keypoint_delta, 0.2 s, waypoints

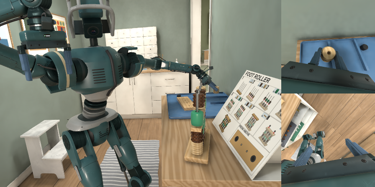R -275 62 563, 0 100 0, -67 0 -74, 110. L 530 341 1338, 66 68 -31, -42 0 -91, 40. Base. Camera 408, -2 25 97, 100 7 0

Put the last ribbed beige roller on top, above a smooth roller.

R500500500 L481433451504500510495500492 B500500500
